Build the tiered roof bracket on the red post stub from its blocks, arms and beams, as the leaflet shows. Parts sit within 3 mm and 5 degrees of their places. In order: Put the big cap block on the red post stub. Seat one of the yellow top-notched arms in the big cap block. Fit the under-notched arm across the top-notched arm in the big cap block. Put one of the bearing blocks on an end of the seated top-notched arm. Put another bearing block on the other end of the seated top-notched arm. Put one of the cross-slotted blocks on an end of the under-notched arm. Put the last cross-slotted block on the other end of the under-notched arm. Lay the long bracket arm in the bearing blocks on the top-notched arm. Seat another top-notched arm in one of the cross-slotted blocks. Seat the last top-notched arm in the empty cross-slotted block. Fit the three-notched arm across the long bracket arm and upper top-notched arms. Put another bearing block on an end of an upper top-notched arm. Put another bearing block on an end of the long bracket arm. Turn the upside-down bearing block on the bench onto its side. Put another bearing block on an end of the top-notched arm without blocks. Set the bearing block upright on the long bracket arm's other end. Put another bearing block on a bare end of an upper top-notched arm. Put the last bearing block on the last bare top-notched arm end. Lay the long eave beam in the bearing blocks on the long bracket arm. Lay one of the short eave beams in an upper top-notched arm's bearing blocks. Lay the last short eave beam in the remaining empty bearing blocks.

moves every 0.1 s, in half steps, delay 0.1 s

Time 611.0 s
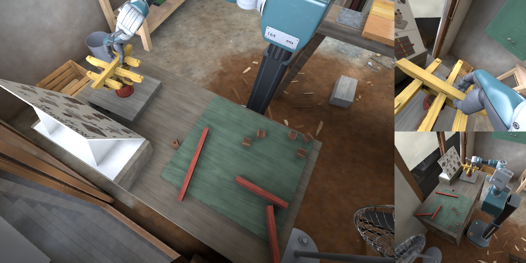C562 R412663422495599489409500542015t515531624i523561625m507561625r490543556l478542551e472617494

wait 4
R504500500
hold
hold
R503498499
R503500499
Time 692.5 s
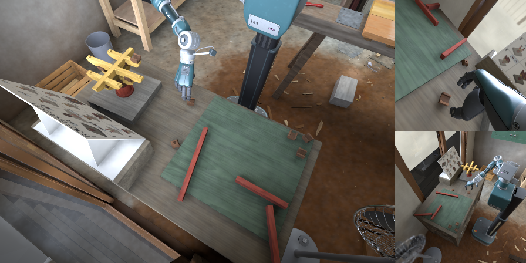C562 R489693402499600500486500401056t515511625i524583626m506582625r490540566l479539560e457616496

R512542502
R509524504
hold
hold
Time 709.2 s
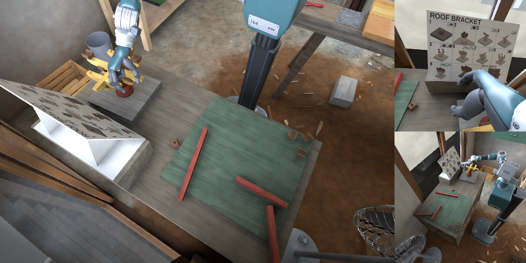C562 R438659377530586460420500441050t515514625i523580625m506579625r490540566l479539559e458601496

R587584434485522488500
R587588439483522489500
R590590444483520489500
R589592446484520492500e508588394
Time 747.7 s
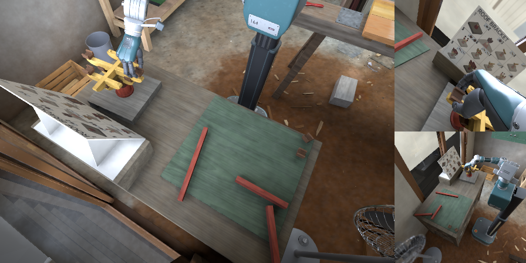C562 R438657400500600499458499409029t515524624i524568625m507568625r490543556l478542551e460618509

hold
R506500500
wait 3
R506498502
hold
R506500502
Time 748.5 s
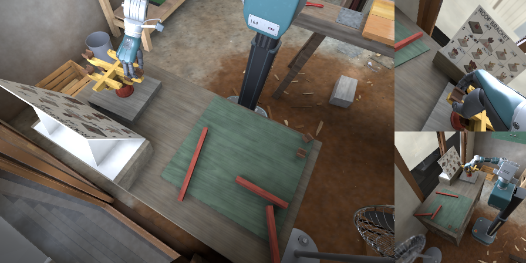C562 R438658400500600499458499409029t515524624i524568625m507568625r490543556l478542551e460618509

R506502502
R506506502
R506508502
hold
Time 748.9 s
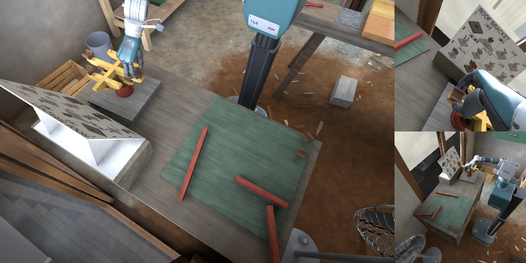C562 R438658400499600499458499409029t515524624i524568625m507568625r490543556l478542551e460619510

R504502501
hold
hold
hold
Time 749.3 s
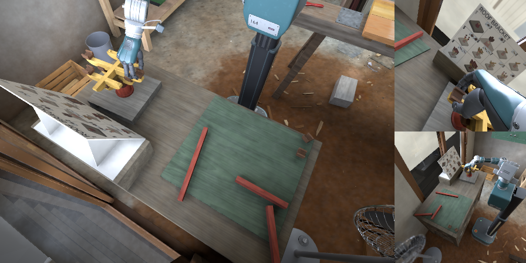C562 R438659400500600499458499409029t515524624i524568625m507568625r490543556l478542551e460619510

hold
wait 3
R505500498
R506502496
R505502498
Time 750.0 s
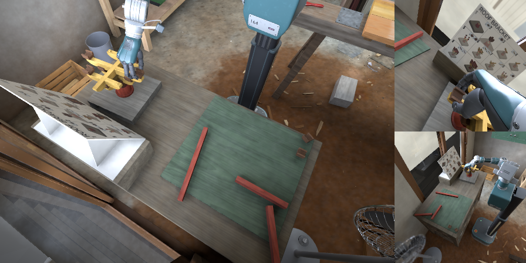C562 R438659400500600499458499409029t515524624i524568625m507568625r490543556l478542551e460619509

hold
hold
R504500500t501508499i500495499m500496499
R504502500t500503500i500498500m500499500
Rt500499500i500501500m500501500
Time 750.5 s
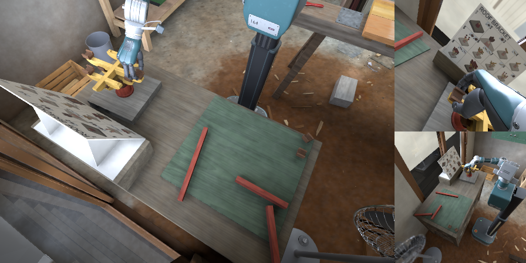C562 R438660399500600499458499409030t515523624i524568625m507568625r490543556l478542551e460619509

R506498502i500502500m500501500
R506496502t500499500i500502500m500502500
R504492501t500498500i500503500m500503500
R504468500t500494500i500507500m500507500r500499501l500499501e487498455
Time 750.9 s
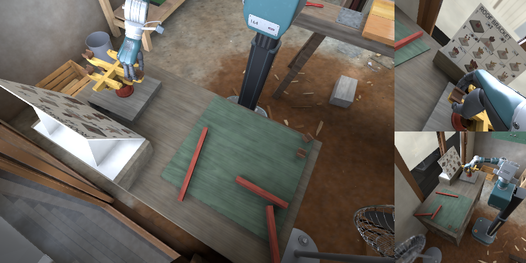C562 R438659399500600499458499409035t515521624i524571626m507571625r490543556l478542551e460619509

R507446498t500489500i500511500m500511500r500499502
R522450493500494500500t500492500r500498506l500499504
R543474488500484500500r500499504l500499504
R579498477500466500500r500497504l501499506
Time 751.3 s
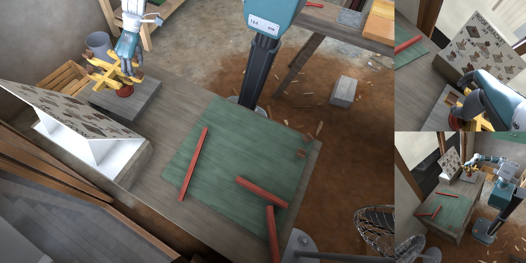C562 R441651398499600499463499407054t515512624i524582626m507581625r490541560l478540554e459616507

R611514467500450500500r500499505l500500503
R629524463502442501500l500500503
R632526462500440500500r500501503l500500502
R634530463501440498500l501499502e488522419
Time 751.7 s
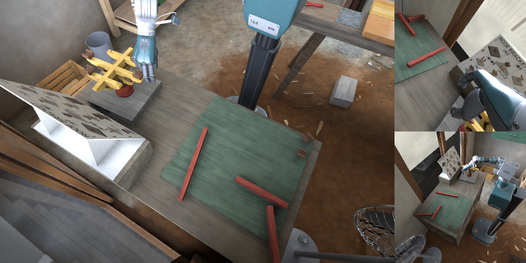C562 R463654392499600500497499400055t515512624i524582626m507582625r490540565l478540558e457619499

R633530465501440498500
R631530464500440500500
R634536463500440500500
R633538460500442500500
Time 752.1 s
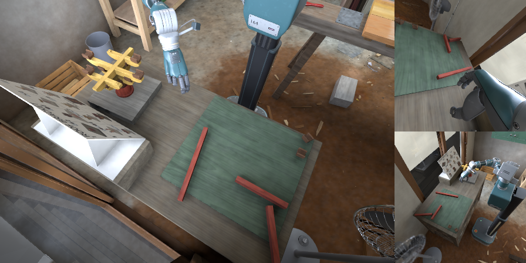C562 R493662383499600499546500411055t515512624i524582626m507582625r490540566l479539560e456624482

R631540460501442498500
R628542461500442500500e527540384
R627546464502442501500e534538387
R626546466502442501500
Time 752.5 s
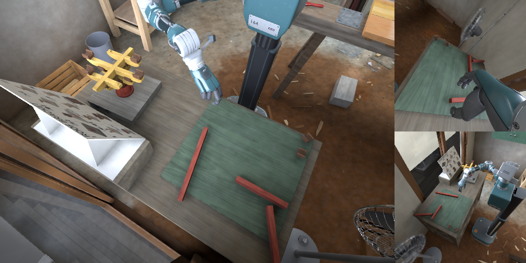C562 R516670375500600500576500434055t515512624i524582626m507582625r490540566l479539560e461630458

R625548468500442500500
R625550468498444499500
R626552471500444500500
R626554471500444500500e589536401
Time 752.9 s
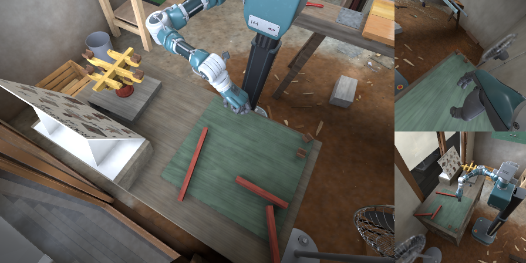C562 R546681367500600500597500477055t515512624i524582626m507582625r490540566l479539560e475638435

R625554470499444502500
R616550471499450502500
R601546476500456500500
R566538484498470499500
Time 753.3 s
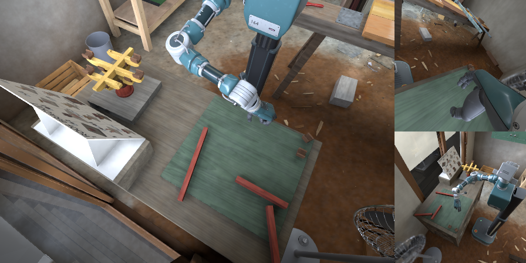C562 R570692360500600501599500515055t515512624i524582626m507582625r490540566l479539560e497644416

R531528492497486501500
R509514499
hold
R504502501500500500500
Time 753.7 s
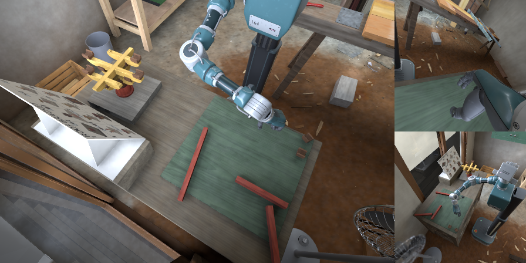C562 R573696359500600500598500521055t515512624i524582626m507582625r490540566l479539560e501645414

hold
hold
B500501501
B500506511
